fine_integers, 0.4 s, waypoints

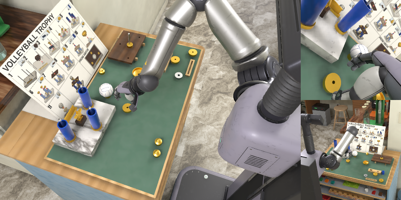R 481 -106 65, -1 0 -100, 97 -25 -1, 57, tips 12 4 105, 20 73 106, 6 74 105, -8 34 55. Base. Camera 207 372 866, 19 -53 -83, -94 -33 -1
48081,-10553,6548,-24759,-19262,65,5652,1222,446,10473,1964,7344,10574,585,7371,10535,-818,3382,5544,0,0,0

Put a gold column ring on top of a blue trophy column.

48035,-10496,2624,-24767,-19270,33,5657,1229,454,10475,1962,7362,10574,582,7388,10537,-820,3383,5479,-2,11,4
